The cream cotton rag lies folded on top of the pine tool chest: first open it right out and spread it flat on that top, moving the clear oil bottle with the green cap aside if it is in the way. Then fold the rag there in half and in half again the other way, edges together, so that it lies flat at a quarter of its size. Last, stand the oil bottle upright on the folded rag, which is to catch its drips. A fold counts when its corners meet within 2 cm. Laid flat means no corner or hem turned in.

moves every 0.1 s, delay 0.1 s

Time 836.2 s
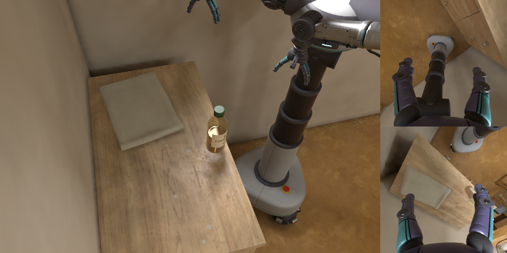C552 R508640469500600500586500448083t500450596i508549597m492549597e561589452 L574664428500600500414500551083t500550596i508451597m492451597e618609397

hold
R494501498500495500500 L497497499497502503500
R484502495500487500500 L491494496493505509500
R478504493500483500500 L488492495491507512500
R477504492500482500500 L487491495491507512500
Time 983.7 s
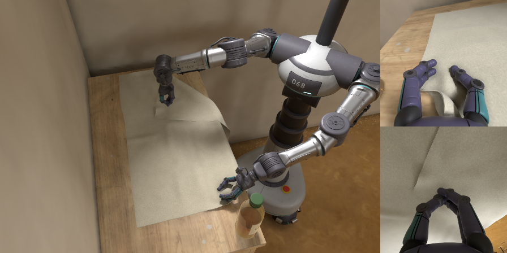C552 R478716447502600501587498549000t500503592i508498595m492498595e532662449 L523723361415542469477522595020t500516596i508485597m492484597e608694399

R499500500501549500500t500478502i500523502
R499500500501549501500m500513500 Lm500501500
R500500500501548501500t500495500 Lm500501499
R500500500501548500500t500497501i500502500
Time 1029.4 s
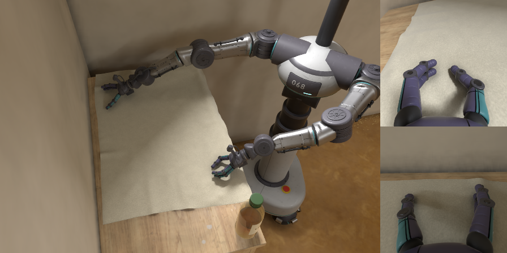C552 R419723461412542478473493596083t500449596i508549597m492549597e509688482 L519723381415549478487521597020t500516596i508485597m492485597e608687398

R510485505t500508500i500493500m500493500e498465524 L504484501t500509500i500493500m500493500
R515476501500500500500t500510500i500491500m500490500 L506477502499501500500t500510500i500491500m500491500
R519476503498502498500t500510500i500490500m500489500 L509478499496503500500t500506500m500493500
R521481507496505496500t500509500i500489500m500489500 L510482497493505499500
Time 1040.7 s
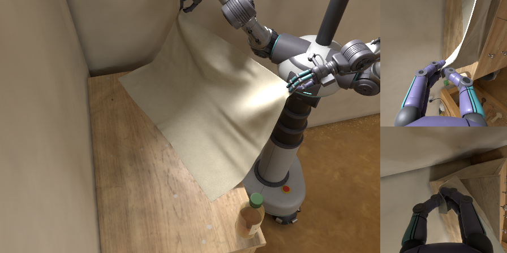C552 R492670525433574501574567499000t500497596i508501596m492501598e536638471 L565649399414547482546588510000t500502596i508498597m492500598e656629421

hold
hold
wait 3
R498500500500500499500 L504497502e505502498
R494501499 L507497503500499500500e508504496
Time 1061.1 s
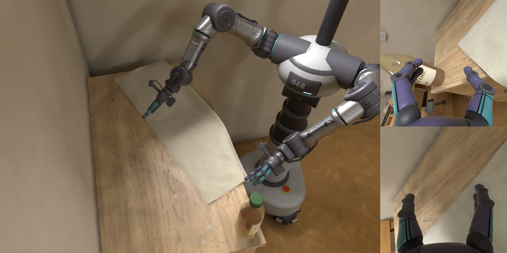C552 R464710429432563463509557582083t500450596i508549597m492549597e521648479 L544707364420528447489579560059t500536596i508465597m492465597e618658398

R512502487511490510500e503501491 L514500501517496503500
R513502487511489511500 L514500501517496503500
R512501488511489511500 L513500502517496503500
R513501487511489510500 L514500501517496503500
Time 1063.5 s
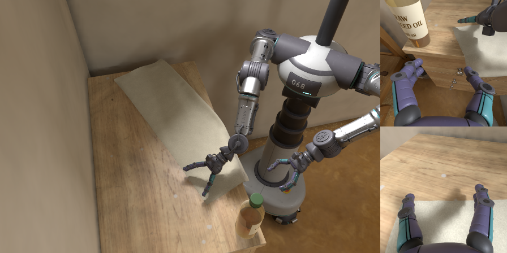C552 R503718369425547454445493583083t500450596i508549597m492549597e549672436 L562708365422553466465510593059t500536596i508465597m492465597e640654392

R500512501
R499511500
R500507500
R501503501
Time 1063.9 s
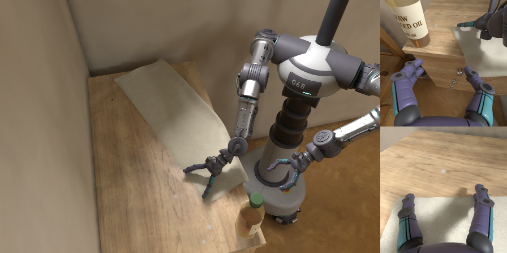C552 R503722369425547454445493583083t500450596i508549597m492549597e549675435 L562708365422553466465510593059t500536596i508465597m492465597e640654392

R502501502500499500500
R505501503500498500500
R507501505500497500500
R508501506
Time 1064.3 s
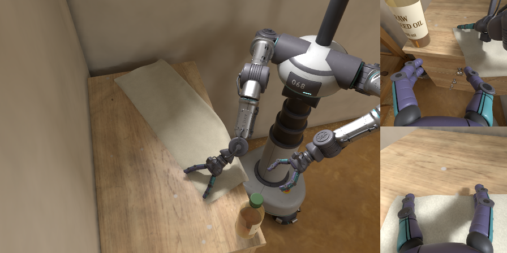C552 R504723370425547453444493583083t500450596i508549597m492550597e550674435 L562708365422553466465510593059t500536596i508465597m492465597e640654392

R507501505
R504501503
hold
hold
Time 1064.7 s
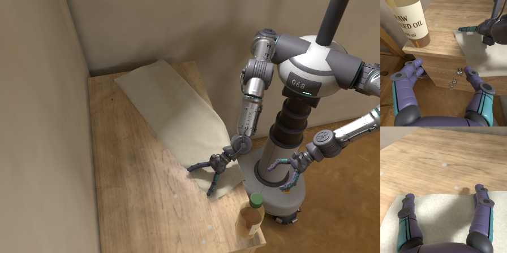C552 R506723371426547452443493582083t500450596i508549597m492550597e552670435 L562708365422553466465510593059t500536596i508465597m492465597e640654392

hold
Rt500500499m500499499
hold
R501500501t500501500i500499500m500498500 Lt500497500i500501500m500501500
R499490506t500505500i500495500m500495500 Lt500493500i500505500m500504500
R496478513501500499500t500508501i500492500m500492501 Lt500494500m500505500
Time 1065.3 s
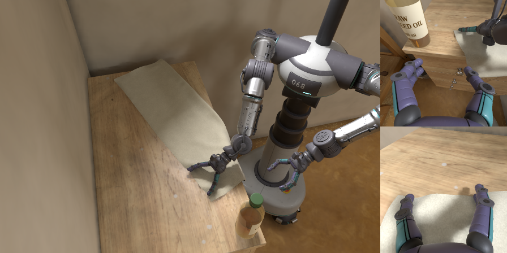C552 R506723372426547452443493582083t500450595i508549597m492549596e552670435 L562708365422553466465510593059t500535596i508465597m492465597e640654392

R491475523502500497500t500510500i500490499m500491500e494466514 Lt500497500i500505500m500505500
R487481532504500495500t500509500i500491500m500495500e490465519 Li500505500m500505500
R485488539505500494500t500502500i500496500m500495500e489468521 Li500505500m500505500
R483492544505500493500t500501500i500497500m500496500e487470525 Lt500498500m500504500
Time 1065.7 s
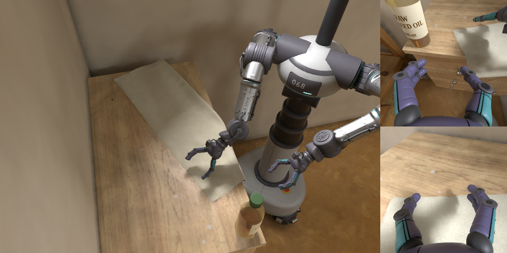C552 R503714381428552453442493581067t500461596i508538597m492539597e550657441 L562708365422553466465510593048t500530596i508471597m492470597e640654392

R481493546506500492500e484474528 Lt500497500
R481494546506500492500t500502500 Lt500496500
R482494546506500493500i500497500m500497500 Lt500496500i500505500m500505500
R482494546506500493500t500515500i500488500m500487500 Lt500499500i500501500m500501500
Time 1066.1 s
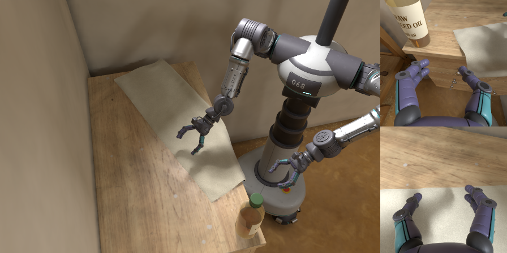C552 R494711404436565459441493580062t500462596i508535597m492536597e542643456 L562708365422553466465510593041t500527596i508474597m492474597e640654392

R481494546506500492500t500501500i500501500m500500501
R480495546506500492500m500503500
R480497546506500492500i500506500 Li500499500m500499500
R479498545506500492500t500498499e500496505
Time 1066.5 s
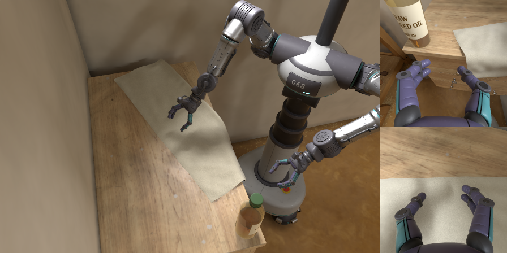C552 R487709422443574464440493580055t500466597i508533597m492532597e541638464 L562708365422553466465510593039t500526596i508476597m492476597e640654392

R477500544506501492500 L490501506500501500500
R476503544506501491500 L478503514499502500500
R476504543506500491500 L472503518499502499500
R476503543506500491500 L471503519499503499500
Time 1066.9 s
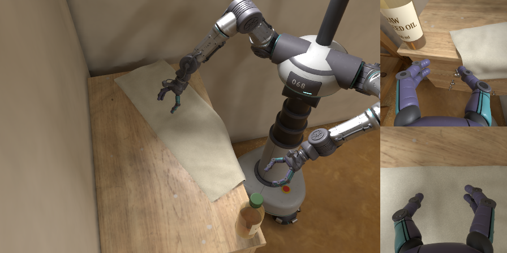C552 R477709442453584471440494579060t500464596i508535597m492535597e538638466 L557709368422553466467510594040t500527596i508475597m492475597e636655393

R476503544506500491500 L471503519499503500500
R476504544506500491500 L471504519499502500500t500499500
R476504543505500491500 L472504518499502500500
R477504543505500491500 L473504517499503500500
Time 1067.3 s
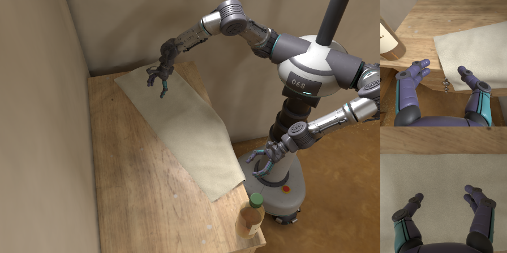C552 R466711461466592479439495579060t500464596i508535597m492535597e529644470 L544710376421553469470512595040t500526596i508475597m492475597e623655397

R479505540505500492500 L475506514
R481507536505500494500 L477508509500501500500
R486510530503500496500 L480512504500501500500
R491512524501500498500 L484514500
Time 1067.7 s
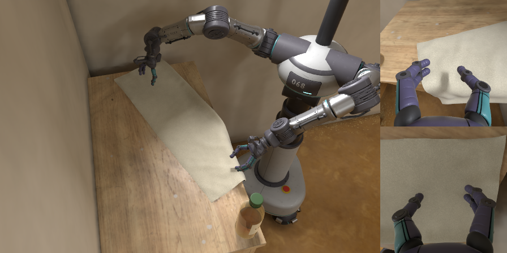C552 R457714479477596486438497578060t500464596i508535597m492535597e518653477 L533713382420553471473513596039t500526596i508475597m492475597e612659402

R495509514 L491510500
R499503505 L497503500
hold
hold
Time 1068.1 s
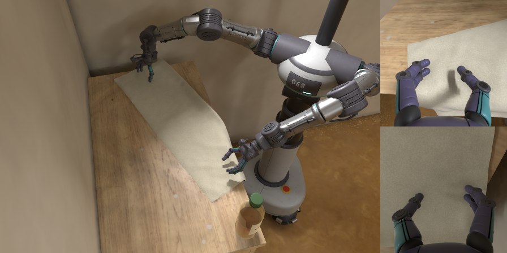C552 R454717486479597487438497578060t500464596i508535597m492535597e515657481 L528717383420553471474513596039t500526596i508475597m492475597e608664403

R500500500 L500500500
hold
hold
R500500499
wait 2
R501507500 L500507500
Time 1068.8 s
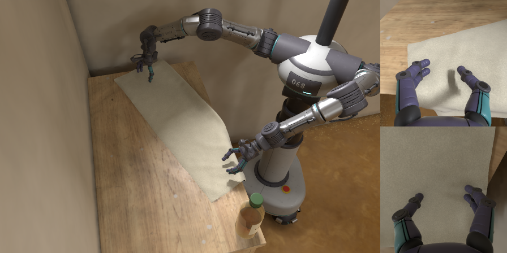C552 R454717486479597487438497578060t500464596i508535597m492535597e515657481 L528717383420553471474513596039t500526596i508475597m492475597e608664403

R501514500 L500513500
R500513501 L501513500
R500508501 L501509500
R502504501501501500500 L500504499
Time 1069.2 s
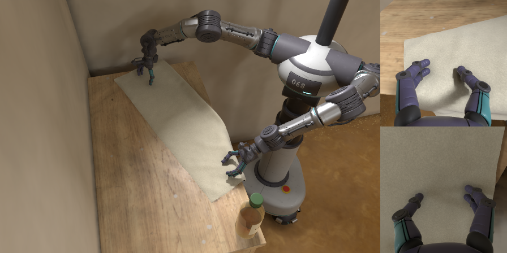C552 R455722486479597487438497578060t500464596i508535597m492535597e514659481 L528722382420553471474513596039t500526596i508475597m492475597e608667401

R504501502501502500500 L498501498500501500500
R508500504500503499500 L496501496499502501500
R512500506500505499500 L494501495499502502500
R517501508501506499500 L491501493499503503500t500501500m500499500
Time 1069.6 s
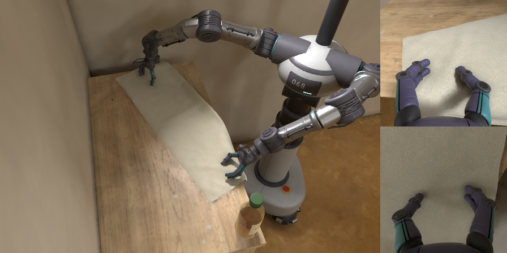C552 R456723487479597488440497580060t500464596i508535597m492535597e515658481 L527723381419552472475513596039t500526596i508475597m492475597e608669401

R520500510501507498500t500499501 L489501491499503504500
R522500510501509498500 L488501490499503504500
R524501510501509498500 L487501491498504504500
R525501510500509498500 L487501492498504505500
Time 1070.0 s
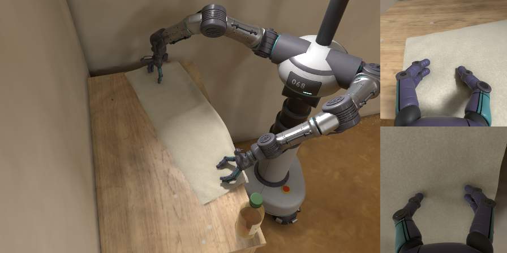C552 R465723491480598492450497586060t500464596i508535597m492535597e518652479 L523723378416547475478513597040t500526596i508475597m492475597e607676400

R525501509501509498500 L486501492499503505500
R523501508501509499500 L486500494499503504500
R521501506501508499500 L488501495499503503500t500500501
R518501505501506498500t500501500 L490501496499503503500
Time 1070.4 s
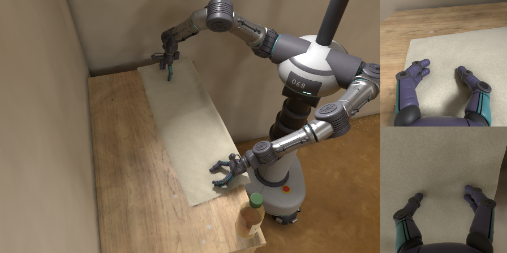C552 R476723495481598495462497592061t500463596i508535597m492535597e523646479 L517723375411541479483514598040t500526596i508475597m492475597e604686402

R514501504500504498500 L493501497499502503500
R507501502500502499500t500501499 L496501498
hold
hold
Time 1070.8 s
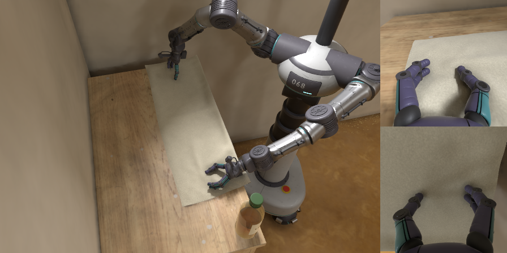C552 R482723497483598496468498595060t500464596i508535597m492535597e525643478 L514723373409537481485514598039t500526596i508475597m492475597e600693407

hold
R500490501t500503500i500498500m500497500 L505490501t500501500
R500480502499501499500t500505501i500496500m500495500 L511480502
R499481506496501497500i500496500 L519477501500499499500
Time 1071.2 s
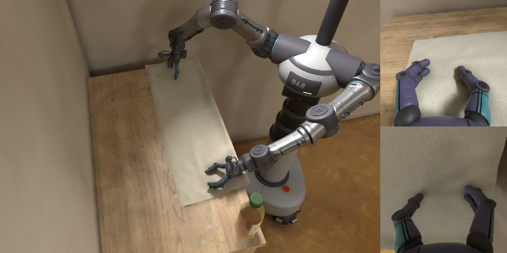C552 R482721497483599497468498595059t500465595i508535597m492535597e526643478 L514721374409537481485514598039t500526597i508475597m492475597e602690404

R498487512493501494500t500508500i500494500m500493500 L525479500500498498500
R497493517490502491500t500497500i500500499m500499500 L533483497501497498500
R497496520489502489500t500499500i500499500 L540488494501496497500t500500499
R498498521489502489500t500498500i500501500 L544490493501496496500
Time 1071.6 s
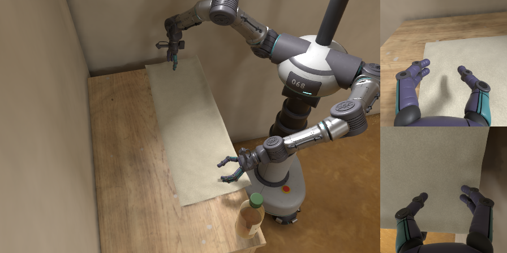C552 R481715501492599487471510595048t500470596i508530597m492529597e525643483 L526712373411539478482514597040t500527596i508475597m492474597e614674395

R498500521489502490500t500501500 L546492493501496496500
R498505517492502493500 L546493492501495496500
R499510513495501496500 L546493492501495496500
R499509508 L546492492501495496500
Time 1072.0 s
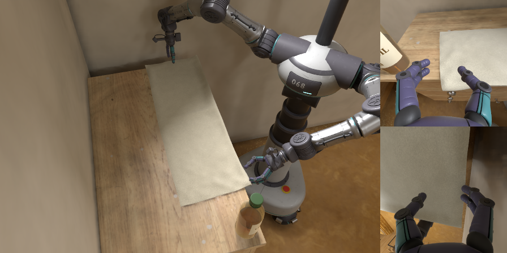C552 R480716510505596472476529593051t500469596i508531597m492530597e519649495 L546708369415545472476514596040t500526596i508475597m492474597e630663390

R500504503 L546492492502495495500
R500501500500500500500 L532495494
R500500500 L512498497
hold
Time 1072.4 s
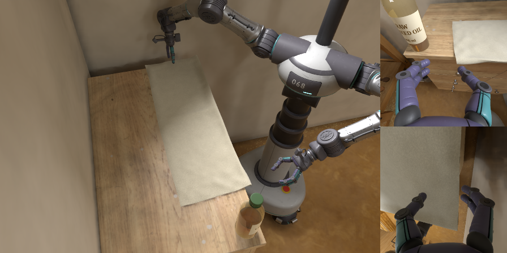C552 R480718512507595470477531592050t500469596i508531597m492530597e518651497 L564705366419550468471513595040t500527596i508475597m492474597e644655391

hold
R500509500
R500518500
R500517501
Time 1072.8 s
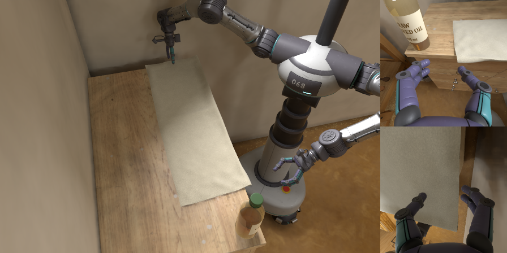C552 R480720512507595470477531592050t500469596i508531597m492530597e517652497 L564705366419550468471513595040t500527596i508475597m492474597e645655391

R500511501
R500505500
hold
hold
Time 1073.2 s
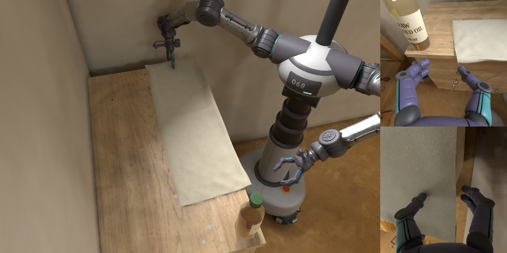C552 R480725512507595470477531592050t500469596i508531597m492530597e516655498 L564706366420550468471513595040t500527596i508475597m492474597e645655391

R501500499t500501500i500498500m500498500
R501500498t500504500i500495500m500495500
R501500498t500504500m500495500
R501499498t500504500i500495500m500495500
R500499498i500495500m500495500
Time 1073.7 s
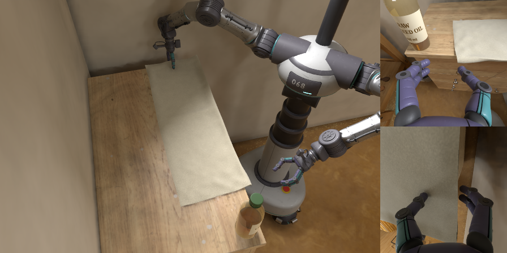C552 R480725511507595470477531592045t500471596i508527597m492527597e516654498 L564706366420550468471513595040t500527596i508475597m492474597e645655391

R500499498t500504500i500495500m500495500
R501498499t500505500i500495500m500495500
R500497500t500505500i500495500m500495500
R500497501t500505500i500495500m500495500
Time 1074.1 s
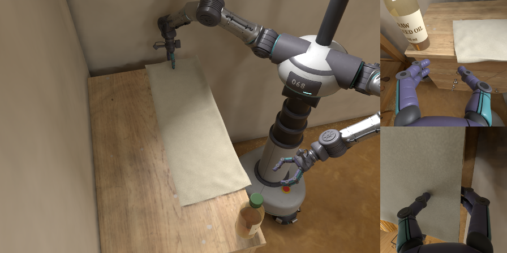C552 R480725510507595470477531592035t500476596i508522597m492521597e516654497 L564706366420550468471513595040t500527596i508475597m492474597e645655391

R500498502t500505500i500495500m500495500
R500498501t500505500i500495500m500495500
R500497501t500506500i500495500m500495500
R500497501t500506500i500495500m500495500
